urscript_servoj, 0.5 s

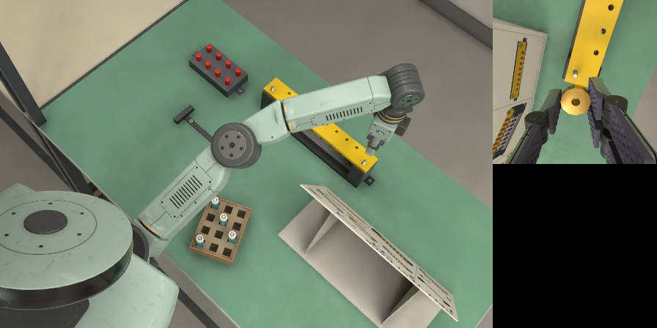R joints 10 117 95 38 69 108 -144, 778 -334 214, 0 0 -100, 100 5 0, 27. Torso joints 612. Base. Camera 76 -359 1367, 38 20 -90, 52 -85 3
servoj([0.1792, 2.0351, 1.6577, 0.6678, 1.2044, 1.8813, -2.5084])
rq_move(198)
set_torso([0.612])
set_base([0.000, 0.000, 0.0000])

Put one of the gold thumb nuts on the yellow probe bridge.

servoj([0.1346, 2.0147, 1.6511, 0.7552, 1.1984, 1.8390, -2.5447])
rq_move(255)
set_base([0.000, 0.000, 0.0001])
